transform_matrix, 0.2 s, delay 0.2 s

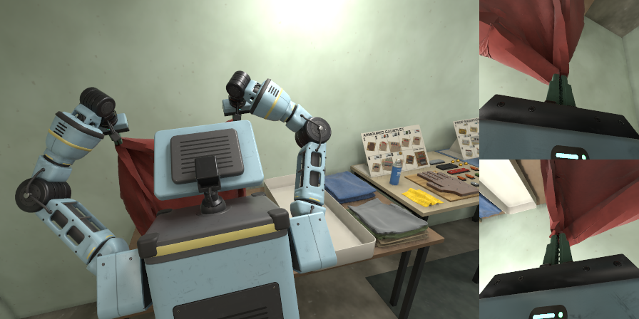R 482 -151 663, 64 0 -77, 0 100 0, 4. L 433 316 665, 63 12 -77, -19 98 0, 3. Base. Camera -474 -6 906, 91 -13 -40, -19 -98 -9
right matrix: -0.771 -0.001 0.637 0.482 -0.002 1.000 0.000 -0.151 -0.637 -0.002 -0.771 0.663; gripper: 0.004
left matrix: -0.755 -0.192 0.627 0.433 -0.149 0.981 0.122 0.316 -0.638 -0.001 -0.770 0.665; gripper: 0.003
base: 0.000 0.000 0.000

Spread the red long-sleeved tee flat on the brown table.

right matrix: -0.766 0.000 0.643 0.481 -0.001 1.000 -0.002 -0.151 -0.643 -0.002 -0.766 0.668
left matrix: -0.751 -0.200 0.629 0.431 -0.153 0.980 0.129 0.316 -0.642 0.001 -0.766 0.671; gripper: 0.001
